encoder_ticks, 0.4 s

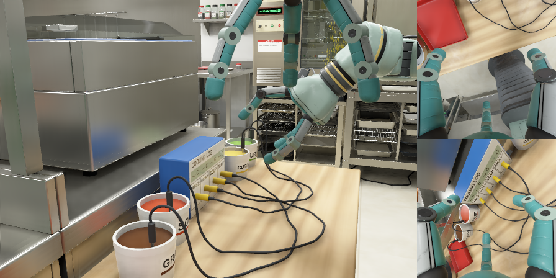R joints 85 53 -81 128 78 -107 -66, 561 -254 157, 73 -9 -68, -68 8 -73, 101, tips 0 -59 147, 50 29 147, -51 29 147. L joints 119 14 -97 76 -104 119 -69, 519 44 288, 0 0 -100, 0 -100 0, 142, tips 0 82 147, 71 -41 147, -71 -41 147. Torso joints 306. Camera 514 453 328, 21 -95 -24, -98 -22 -1
3010,2651,1129,3504,2931,834,1297,101,0,-59,147,50,29,147,-51,29,147,3398,2203,942,2907,868,3407,1264,142,0,82,147,71,-41,147,-71,-41,147,306

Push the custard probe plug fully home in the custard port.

3129,2656,1140,3507,3154,779,1292,129,0,-75,147,65,37,147,-65,37,147,3398,2203,942,2907,868,3407,1264,142,0,82,147,71,-41,147,-71,-41,147,306
